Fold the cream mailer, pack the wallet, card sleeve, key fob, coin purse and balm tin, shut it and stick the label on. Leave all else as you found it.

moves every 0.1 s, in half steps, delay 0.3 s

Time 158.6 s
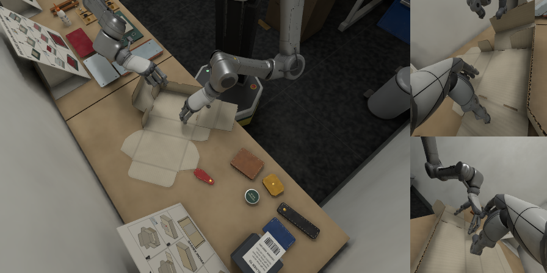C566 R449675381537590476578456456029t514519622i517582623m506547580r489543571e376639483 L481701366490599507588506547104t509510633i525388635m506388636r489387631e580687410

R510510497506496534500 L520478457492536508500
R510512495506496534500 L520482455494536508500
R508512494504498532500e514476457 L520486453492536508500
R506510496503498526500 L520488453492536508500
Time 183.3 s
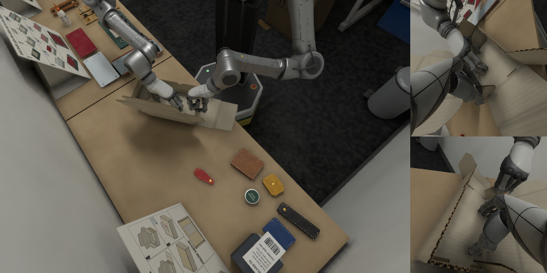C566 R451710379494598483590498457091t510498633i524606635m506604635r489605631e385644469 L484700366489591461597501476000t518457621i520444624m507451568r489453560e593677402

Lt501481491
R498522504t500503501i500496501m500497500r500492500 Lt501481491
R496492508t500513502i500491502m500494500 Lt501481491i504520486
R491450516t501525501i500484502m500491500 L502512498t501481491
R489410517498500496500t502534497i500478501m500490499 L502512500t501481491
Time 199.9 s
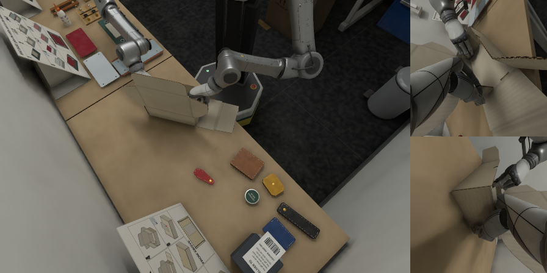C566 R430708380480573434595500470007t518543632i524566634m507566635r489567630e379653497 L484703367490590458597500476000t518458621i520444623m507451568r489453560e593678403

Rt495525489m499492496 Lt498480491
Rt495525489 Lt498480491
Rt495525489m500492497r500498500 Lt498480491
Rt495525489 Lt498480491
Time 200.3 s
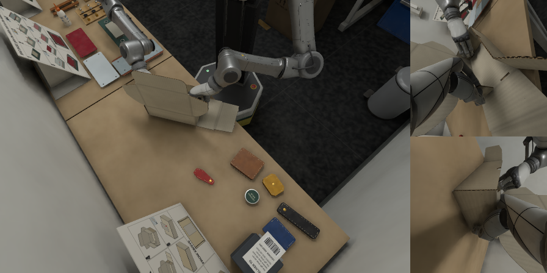C566 R430707381477568430595501469005t517543633i525564634m507564634r489565630e381657499 L484703367489590458597501476000t518458621i520444623m507451568r489453560e593678403

Rt494525488m500491496r500497499 Lt498480491
Rt494525488 Lt498480491
Rt497520492i498491497m499493497 Lt498480491
R500510502t498508497i499497499m500498499r500499500 Lt498480491
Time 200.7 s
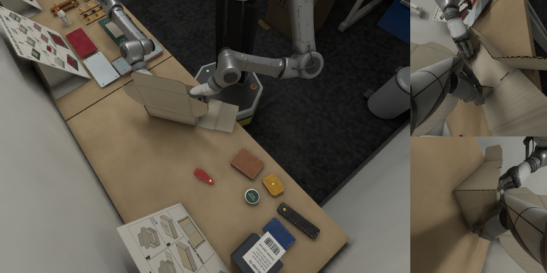C566 R430707381477568431595501469004t517543633i525563634m507564634r489564631e381657499 L484703367489590458597501476000t518458621i520444623m507451568r489453560e593678403

R500516502t500499500i500501500m500501500r500501500 Lt498480491
R498518502490498503500 Lt498480491
R498520502492498508500i500501500m500501500r500502500 Lt498480491
R498524502492498510500t500501499i500501500m500501500r500502500 Lt498480491
R496524502492498510500t500499499i500503500m500503500r500503500 Lt498480491
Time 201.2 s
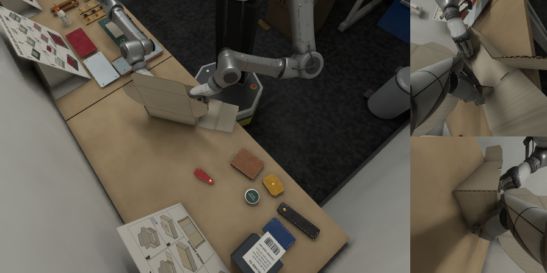C566 R431707380477568430595501469008t517540634i525564634m507564634r489565630e381657499 L484703367489590458597500476000t518458621i520444623m507451568r489453560e593678403

R496524502t499493500i500507500m500506500r500506500 Lt498480491
Rt498488500i500511500m500508500r500507501 Lt498480491
Rt498490501i500507501m500505501 Lt498480491
R492520502t499495501i500502501 Lt498480491
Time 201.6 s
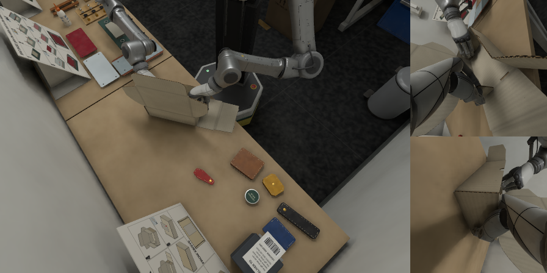C566 R431708380474567431595505469013t517538633i525567634m507567634r489568630e382658498 L484703367489590458597500476000t518458621i520444623m507451568r489453560e593678403

Ri500498501 Lt498484493i503517489
Ri500498500 Lt499494498i501507497
Lt500501500i499500500
Li500499500
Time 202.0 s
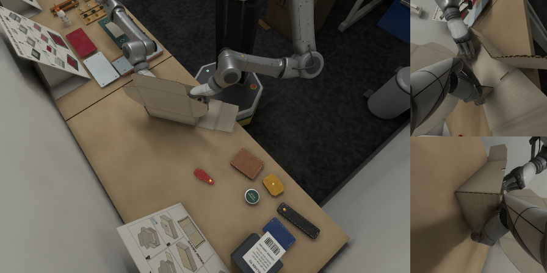C566 R431708380473568431595506469030t515527634i525575636m507573635r489574631e382658498 L484703367489590458597501476000t518458621i520444623m507451568r489453560e593678403

Li500499500
Lt500501500i500499500
Lt500502500i500498500
Lt499507500i499491500m500500502r500501503
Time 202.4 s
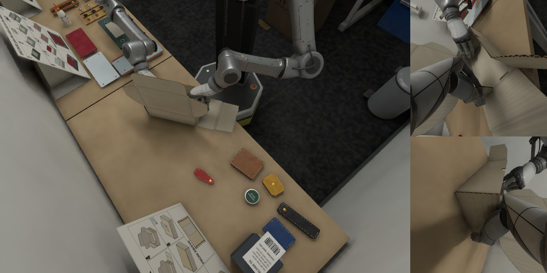C566 R431708380473567431595506469030t515527634i525574635m507573635r489574631e382658498 L485704367490590459597500476000t518460622i520443624m507451568r489453560e593678403

Lt498510500i498488500m500503505r500501505
Lt498512501i498488500m500501507r500501506
Ri500501500 Lt498511501i498489500m500502508r500501506
Lt498511500i499490500m499499511r500502505
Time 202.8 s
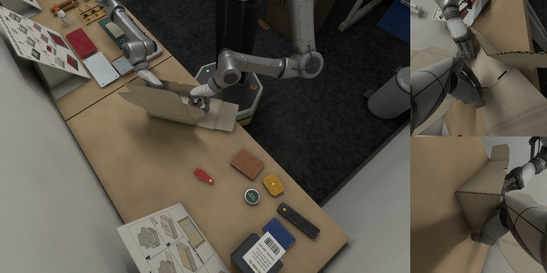C566 R431708380473567431595506469030t515527634i525573635m507573635r489574631e382658498 L485704367490590459597500476004t517464622i519436624m507452569r489454562e593678403

Lt498511503i499490501m499499510r500502504
Lt497511506i499490504m500498508
Lt497512509i500493506
Lt498511508i500489510
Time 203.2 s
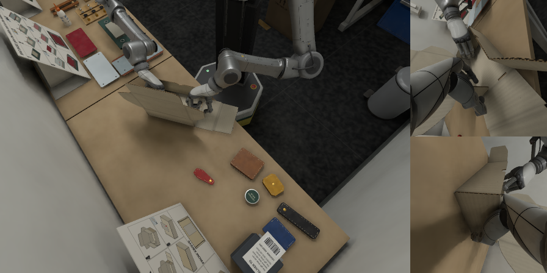C566 R431708380473567431595506469030t515527634i525574635m507573635r489574631e382659498 L485703367490590459597500476028t514481623i517420624m506453580r489456570e593678403

Lt498509504i500489507
Lt498509502i500489504m499499502
Lt499508501i500490501
Lt498509500i500490500m500500501
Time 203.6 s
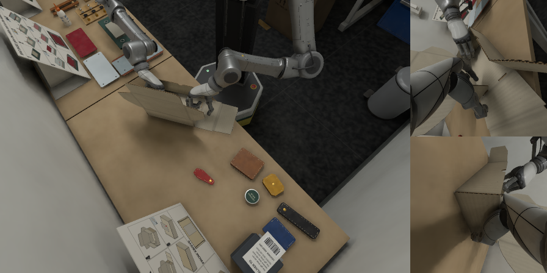C566 R431708380473567431595506469030t515527634i525574635m507573635r489574631e382659498 L484703368489590458597500476050t511495633i516405635m507453583r489457571e593678403

Lt498509499i500491499m500500501
Li500494499m500500501
Lm500500501
Lm500500501
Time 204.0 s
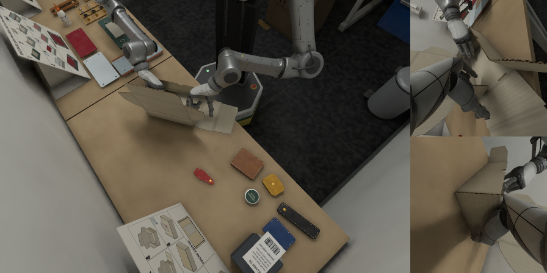C566 R431708380473567431595506469030t515527634i525574635m507573635r489574631e382659498 L485703368489590458597500476069t509507634i516391635m506453582r489457571e593678403

Lm500499500
hold
hold
Lm500500501
hold
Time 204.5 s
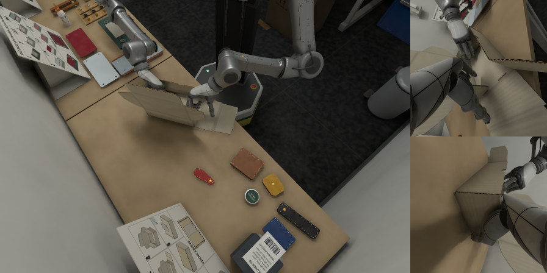C566 R431708380473567431595506469030t515527634i525574635m507573635r489574631e382659498 L485703367490590459597500476073t509510633i516390635m506452580r489457571e593678403

Lm500501501
hold
hold
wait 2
Lm501500501
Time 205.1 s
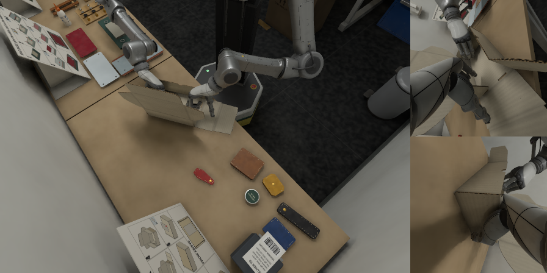C566 R431708380473567431595506469030t515527634i525574635m507573635r489574631e382659498 L485703367490590459597500476072t509510633i516390635m506453580r489457571e593678403

hold
hold
Lm500499501
hold
hold
Lm499500502
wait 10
Lm500499501
L500500502
L515480515504498502500
L534458532508498506500
L546446536515496511500
L546448532523494517500m500501499
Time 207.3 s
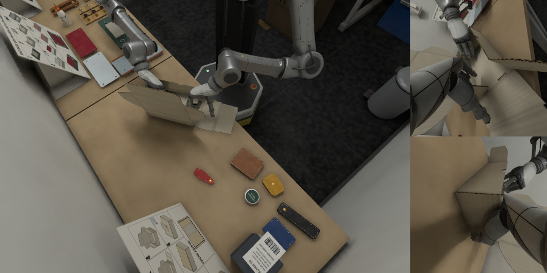C566 R431708380473567431595506469030t515527634i525574635m507573635r489574631e382659498 L486702368489591459597501477073t509510633i516390635m507452581r489457571e595678403

L545456528527492519500
R494518504494498502500 L545466530529492519500e558496535
Ri501500501 L542478536529492519500
L536488544529492519500
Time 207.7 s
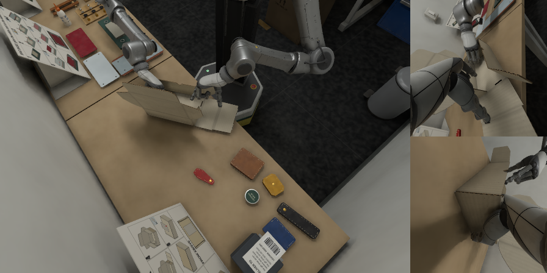C566 R431708380474566430595505469030t515527634i524574635m507573635r489574631e382659498 L495692376481594471597515482073t509510633i516390635m507453580r489457571e606676407

L530498548527492519500
L524504547527492521500
L516508549529492521500
Ri501501500 L510508549529494519500
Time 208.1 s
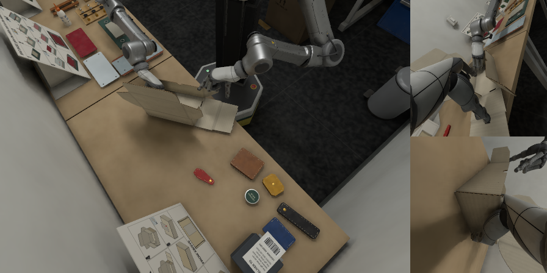C566 R431708380474566430595505470029t515527634i524573636m507573635r489574631e382658498 L502689385468594488595531492072t509510633i516390635m507453580r489457571e617677418

L498508546527494519500
L486510543527492519500
Ri501501500 L472516541525492517500e481536553
L458520536521494515500e466540544
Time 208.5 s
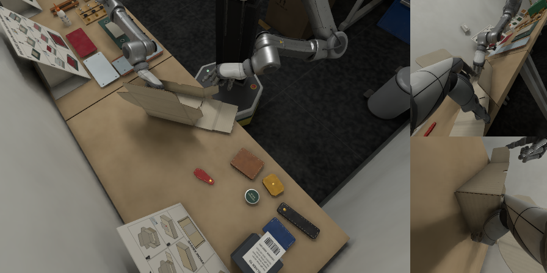C566 R431708380474566430595505470030t515527634i525573635m507573635r489574631e382658498 L504690394457590502590543503072t509510633i516390635m507453580r489457571e622678427

L437524517e443542519
L422526498504500504500e426540492
L440518491
L474508495500500500500
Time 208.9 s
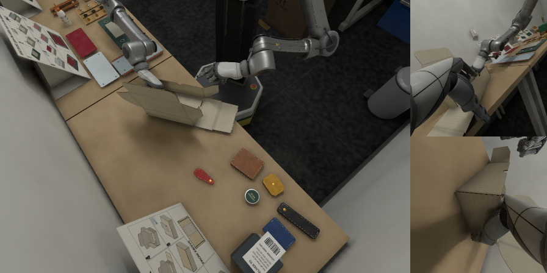C566 R431708380474566430595505469030t515527634i525574635m507573635r489574631e382658498 L495694402445582514583553515072t509510633i516390635m507453580r489457571e616687438

hold
Ri502501501
L500500500
R498518502 L503506482498508500500
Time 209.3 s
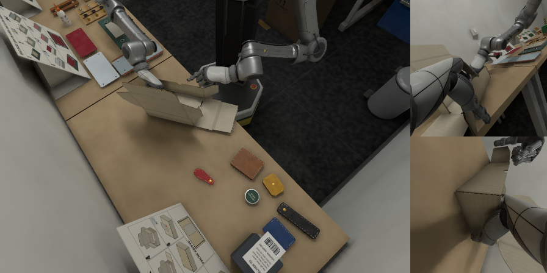C566 R431708380474566430595505470030t515527634i525574635m507573635r489574631e382659498 L488697400445582515583553515072t509510633i516390635m507453580r489457571e609690436

R502516500 L508514460496516500500
R502516500i501502500 L512510451492518502500
L514504455490518501500
Ri500505501 L510498460490518501500
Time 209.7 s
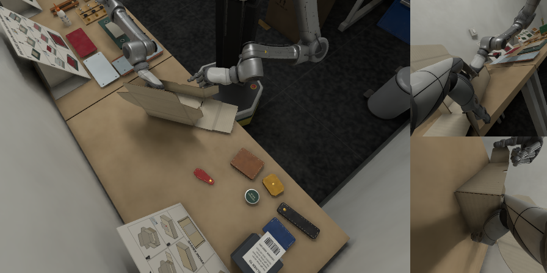C566 R431708380474566430595505469029t515527634i525572636m507573635r489574631e383659498 L489698397446582517584554510072t509510633i516390635m507453580r489457571e611687430

L502498462492516504500
L492498462492516504500
L486500465492514502500
L487498477496510502500
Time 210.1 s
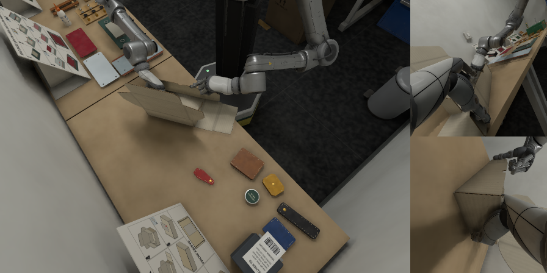C566 R432708380474566430595506470029t515527634i525573635m507573635r489574631e383659498 L491699389446583518584555497072t509510633i516390635m507453580r489457571e613681421

Ri501504500
hold
R498514502 L500500500
Ri500503501
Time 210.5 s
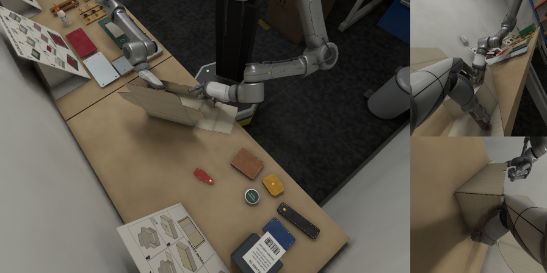C566 R432708380474566430595506470030t515527634i525573636m507573635r489574631e382659498 L489699383446582519582556488072t509510633i516390635m507453580r489457571e610678413

L496500500
Ri500502501 L488498495500502500500
L478496491500506498500
L465496488502510498500
Ri501501500 L453498488502512500500
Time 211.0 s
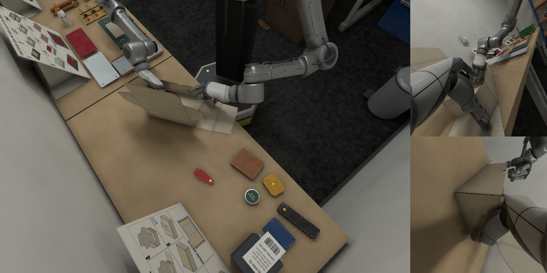C566 R432708380474566430595506470031t515527634i525575636m507573635r489574631e382659498 L488699383446582519582556488073t509510633i516390635m507453580r489457571e609678412

Rt500501499 L446498495502512500500
L446500503502510498500
L449500515504508498500t500498500
Ri500501500 L451502526504508498500
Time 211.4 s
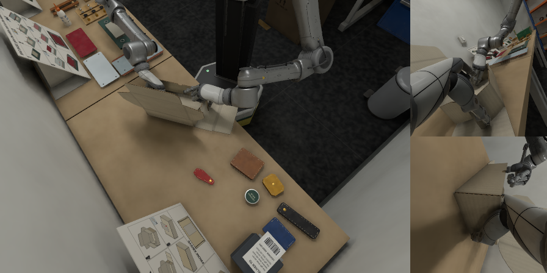C566 R432708380474566430595505470030t515527634i525575636m507573635r489574631e382659498 L481698380448582524581556483074t509512633i516390635m507453580r489457571e599678405

L456502536504506498500t500497500
Rt500499501 L462502544504506496500
Ri501500500 L476502547504506498500t500497501
Rt500501500i500499500m500499500r500498500 L486502547504506498500t500497501
